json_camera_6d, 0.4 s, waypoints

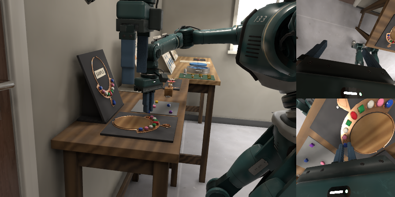R 0 38 1009, -3 96 27, -67 18 -72, 13. L -23 -51 506, -4 96 26, 16 -25 95, 110. Base. Camera 349, 4 -96 -26
{"right": {"position": [0.000, 0.038, 1.009], "rotation": [0.745, 0.202, -0.636, -0.666, 0.179, -0.724], "gripper": 0.013}, "left": {"position": [-0.023, -0.051, 0.506], "rotation": [-0.986, -0.081, 0.148, 0.164, -0.255, 0.953], "gripper": 0.110}, "base": [0.000, 0.000, 0.000]}

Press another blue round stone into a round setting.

{"right": {"position": [-0.001, 0.047, 1.013], "rotation": [0.745, 0.202, -0.636, -0.666, 0.179, -0.724], "gripper": 0.008}, "left": {"position": [-0.023, -0.051, 0.506], "rotation": [-0.986, -0.081, 0.148, 0.164, -0.255, 0.953], "gripper": 0.110}, "base": [0.000, 0.000, 0.000]}
